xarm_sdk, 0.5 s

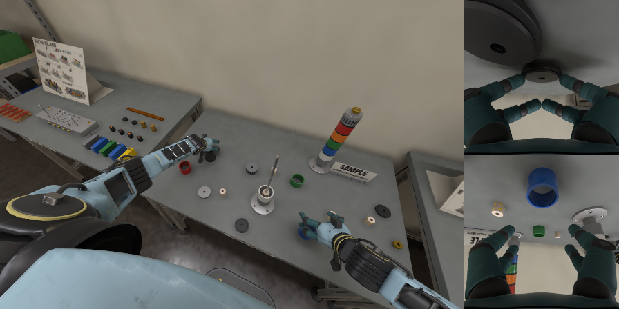R 419 -148 112, 62 29 -73, -42 91 0, 80, tips 18 -48 131, 19 48 131, -19 48 131, -19 -48 131. L 648 400 21, 68 14 -72, -21 98 0, 44, tips 19 31 115, 19 -30 115, -19 -8 109, -19 8 109. Base. Camera 122 31 709, 57 26 -78, 41 -91 0
right.set_servo_cartesian([419.2, -147.6, 111.9, 179.9, 43.0, -155.1])
right.set_gripper_position(607)
right.move_thumb(18.3, -48.0, 131.2)
right.move_index(18.6, 48.0, 131.3)
right.move_middle(-18.6, 47.7, 131.4)
right.move_ring(-18.6, -47.7, 131.4)
left.set_servo_cartesian([648.2, 399.6, 20.8, -179.9, 44.0, -168.0])
left.set_gripper_position(337)
left.move_thumb(18.6, 30.8, 115.4)
left.move_index(18.6, -29.7, 115.2)
left.move_middle(-18.6, -8.1, 108.6)
left.move_ring(-18.6, 8.2, 108.7)
base.move(0.0, 0.0, 0.0)

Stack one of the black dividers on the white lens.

right.set_servo_cartesian([419.2, -147.9, 111.9, 179.9, 43.0, -155.1])
right.set_gripper_position(609)
right.move_thumb(18.3, -47.8, 131.2)
right.move_index(18.6, 47.7, 131.4)
right.move_middle(-18.6, 47.4, 131.4)
right.move_ring(-18.6, -47.4, 131.4)
left.set_servo_cartesian([647.9, 398.9, 20.4, -180.0, 44.0, -168.1])
left.set_gripper_position(555)
left.move_thumb(19.1, 42.9, 127.4)
left.move_index(18.6, -44.0, 127.9)
left.move_middle(-18.6, -38.1, 119.5)
left.move_ring(-18.6, 38.2, 119.6)
base.move(0.0, -0.1, 0.0)
